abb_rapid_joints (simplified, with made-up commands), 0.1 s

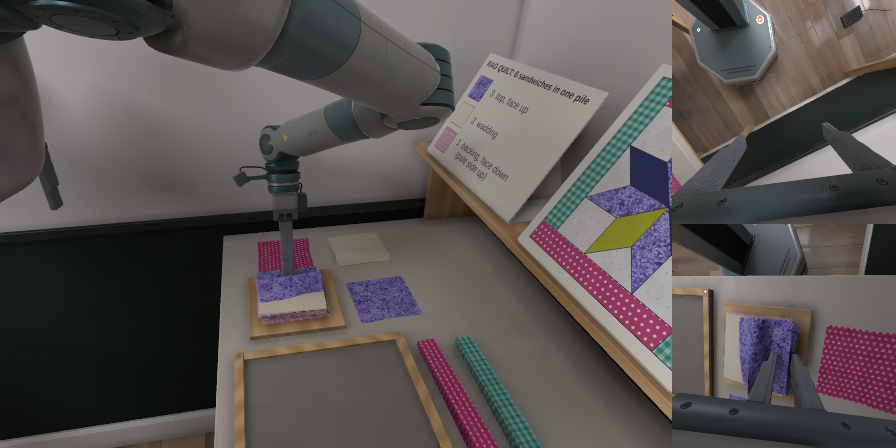R joints 65 34 -102 87 -99 77 -50, 505 -230 44, -30 -9 -95, 91 27 -31, 23. L joints 25 43 -34 128 55 -114 54, 443 277 193, 0 0 -100, 0 100 0, 128. Torso joints 860. Base. Camera -222 -438 598, 85 13 -51, 15 -99 1
T_ROB_R: MoveAbsJ [64.9,33.9,-102.1,87.0,-99.0,77.2,-50.2], v10, fine, tool0;
T_ROB_R: g_MoveTo 23.0;
T_ROB_L: MoveAbsJ [25.3,42.7,-34.1,127.6,55.1,-114.4,54.4], v10, fine, tool0;
T_ROB_L: g_MoveTo 128.0;
Set_torso [860.1];
Set_base [0.0,0.0,0.0];

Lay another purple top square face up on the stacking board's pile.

T_ROB_R: MoveAbsJ [65.8,34.4,-101.8,88.4,-98.5,78.1,-49.6], v60, fine, tool0;
